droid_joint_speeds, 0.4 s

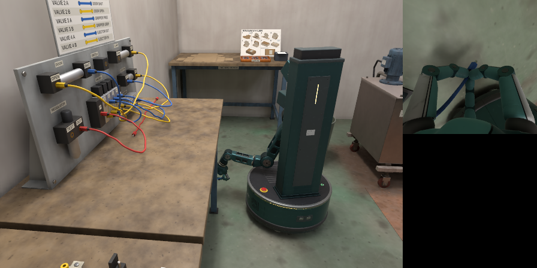R joints -70 14 86 1 -71 149, 269 376 120, 26 -22 -94, 7 -97 24, 3, tips 0 -11 137, 6 4 134, -9 5 137. Torso joints 31. Base. Camera -1447 740 1290, 90 -11 -42, -12 -99 -2

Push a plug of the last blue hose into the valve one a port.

[-0.07, -0.12, 0.18, -0.49, 0.05, -0.20, 1.00, 0.000, 0.000, 0.000, 0.000, 0.000, 0.000, 0.000, 0.000, 0.000, 0.000, 0.000, 0.000, 0.000]
